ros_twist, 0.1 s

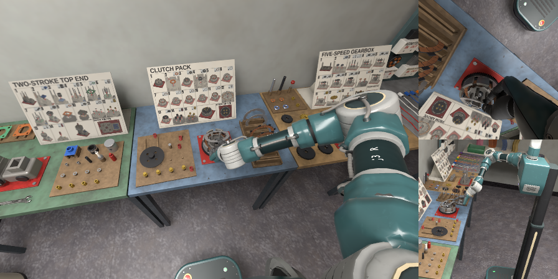R 557 -144 912, 97 0 -26, -26 14 -96, 0, tips 15 41 124, 17 53 125, 7 45 63, -10 43 56, -22 42 51. Base. Head -11 53. Camera 127 -18 1525, 59 -11 -80, -19 -98 0

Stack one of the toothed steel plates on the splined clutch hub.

twist: {linear: {x: 0.002, y: -0.006, z: -0.030}, angular: {x: 0.13, y: 0.10, z: 0.04}}
gripper: {position: 0.000}
thumb: {thumb_x: 0.000, thumb_y: 0.000, thumb_z: 0.000}
index: {index_x: 0.000, index_y: 0.000, index_z: 0.000}
middle: {middle_x: 0.000, middle_y: 0.000, middle_z: 0.000}
ring: {ring_x: 0.000, ring_y: 0.000, ring_z: 0.000}
little: {little_x: 0.000, little_y: 0.000, little_z: 0.000}
cmd_vel: {linear: {x: 0.000, y: 0.000}, angular: {z: 0.00}}
head: {pan: 0.00, tilt: 0.00}
